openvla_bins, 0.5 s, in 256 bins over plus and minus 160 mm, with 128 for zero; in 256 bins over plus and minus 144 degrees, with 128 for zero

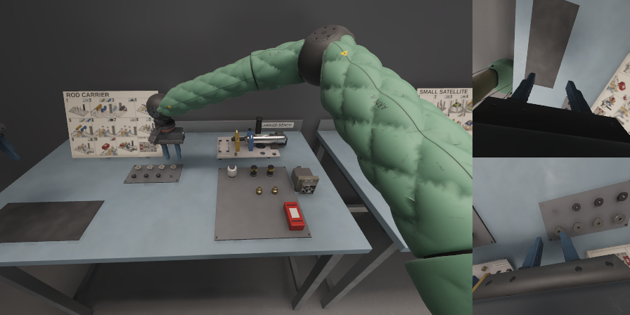R -255 -5 745, 0 79 62, -100 2 -4, 35. L -633 18 495, 0 79 62, -6 -62 78, 62. Base. Head 0 38. Camera 539, 1 -79 -62

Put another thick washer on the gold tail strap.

81 162 114 128 128 128 81 127 128 128 128 128 128 143 128 128 128 128 128
